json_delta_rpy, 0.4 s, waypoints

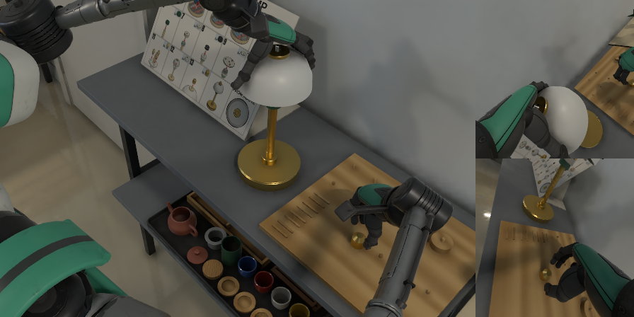R 554 -372 45, -1 0 -100, 70 72 -1, 40, tips 15 19 124, 24 74 125, 6 74 125, -10 40 66, -21 39 60. L 604 -118 238, 0 -1 -100, -93 38 0, 96, tips 15 33 109, 21 -121 114, 4 -122 115, -12 -118 115, -28 -115 94. Base. Camera -13 -540 770, 55 45 -71, 64 -77 1

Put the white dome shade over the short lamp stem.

{"right": {"position": {"x": -0.1, "y": 0.5, "z": -8.3}, "rotation": {"roll": -0.4, "pitch": -0.3, "yaw": -0.5}, "grip": 0.31, "thumb": {"thumb_x": 0.0, "thumb_y": 5.0, "thumb_z": 0.0}, "index": {"index_x": 0.0, "index_y": -5.0, "index_z": 0.0}, "middle": {"middle_x": 0.0, "middle_y": -5.0, "middle_z": 0.0}, "ring": {"ring_x": -0.1, "ring_y": 0.6, "ring_z": 0.1}, "little": {"little_x": 0.5, "little_y": 0.0, "little_z": 0.4}}, "left": {"position": {"x": -0.4, "y": -0.8, "z": 0.6}, "rotation": {"roll": 0.0, "pitch": 0.0, "yaw": 1.0}, "thumb": {"thumb_x": 0.0, "thumb_y": 1.1, "thumb_z": -1.0}, "index": {"index_x": 0.1, "index_y": -1.1, "index_z": -1.2}, "middle": {"middle_x": -0.1, "middle_y": -1.3, "middle_z": -0.9}, "ring": {"ring_x": -0.1, "ring_y": -1.1, "ring_z": -1.1}, "little": {"little_x": 0.0, "little_y": -1.0, "little_z": -1.0}}}
